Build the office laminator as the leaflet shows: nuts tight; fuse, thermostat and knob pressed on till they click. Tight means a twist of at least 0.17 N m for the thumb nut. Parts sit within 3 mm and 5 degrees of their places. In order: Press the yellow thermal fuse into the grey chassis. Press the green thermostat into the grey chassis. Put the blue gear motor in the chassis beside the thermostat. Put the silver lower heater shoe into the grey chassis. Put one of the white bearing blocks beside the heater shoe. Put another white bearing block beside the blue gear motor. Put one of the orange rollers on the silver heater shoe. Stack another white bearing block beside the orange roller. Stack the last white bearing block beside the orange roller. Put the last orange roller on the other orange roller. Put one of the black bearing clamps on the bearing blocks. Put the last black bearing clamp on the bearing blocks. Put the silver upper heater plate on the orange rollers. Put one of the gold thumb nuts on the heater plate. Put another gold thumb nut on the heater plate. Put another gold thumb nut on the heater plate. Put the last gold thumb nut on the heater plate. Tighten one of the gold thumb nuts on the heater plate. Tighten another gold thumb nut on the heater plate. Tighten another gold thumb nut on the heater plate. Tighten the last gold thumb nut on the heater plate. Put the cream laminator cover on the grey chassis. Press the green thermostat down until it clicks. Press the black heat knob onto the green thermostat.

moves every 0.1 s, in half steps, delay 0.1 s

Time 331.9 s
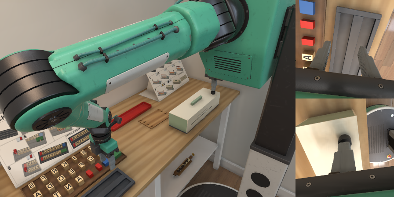C529 R592641524500600500574500433000e677600489 L454648385501600500574499433050e457532316

R436468537500500500540e437522577
R414476548500500500540e429506611
R411482549500500500540e431488624
R428486543500500500540e443482603
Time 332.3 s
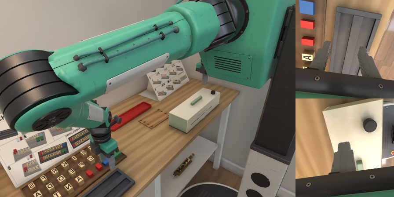C529 R575635534501600500574500433012e663601510 L454648386501600499574499433050e457532316

R449490533498500501538e458484571
R475494517e478490537
R493498503501500502500
hold
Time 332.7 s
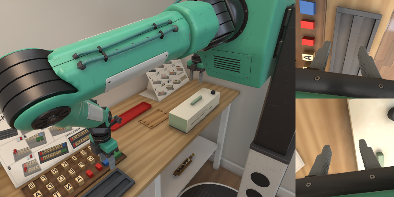C529 R568634538501600500574499433050e657599519 L454648385501600499574499433050e457531316

hold
hold
hold
hold
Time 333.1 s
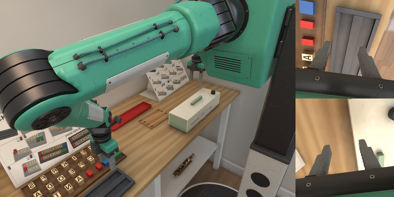C529 R568634538500600500574500433050e657599519 L454648385501600499574499433050e457531316

hold
hold
hold
hold
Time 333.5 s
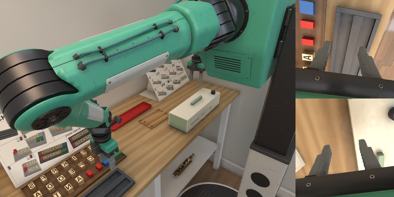C529 R568634538500600500574500433050e657599519 L454648385501600500574499433050e457531316

hold
hold
hold
hold
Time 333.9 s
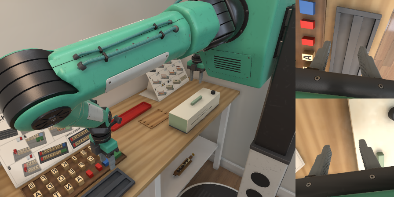C529 R568634538500600500574500433050e657599519 L454648385501600499574499433050e457531316

done
